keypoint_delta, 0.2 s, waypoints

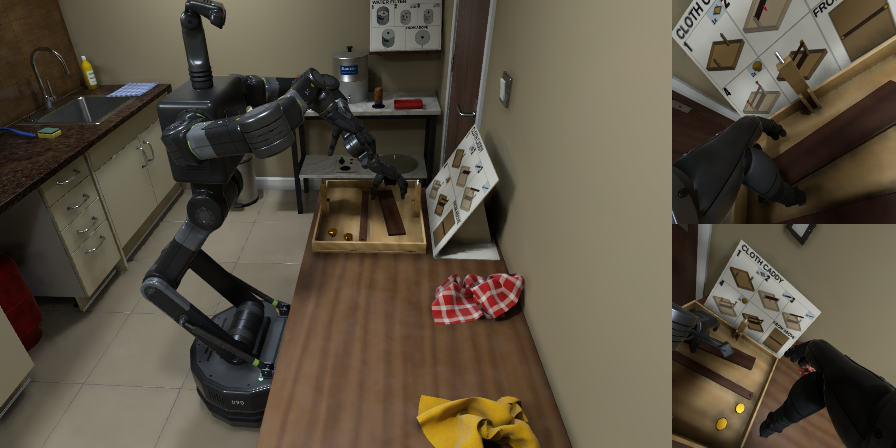R 19 532 1219, 0 100 0, 99 0 -11, 96, tips 15 -12 123, 21 106 124, 4 106 125, -13 107 122, -28 104 102. L 149 786 1413, 0 100 1, -100 0 -5, 88, tips 15 4 124, 23 -97 126, 6 -100 125, -10 -40 66, -22 -39 60. Base. Camera 833, -2 54 84, 100 4 0

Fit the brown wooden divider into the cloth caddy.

R500500500500501500500501500 L500511501511500497493499498t500495500i500504499m500508500r500500500l500500500
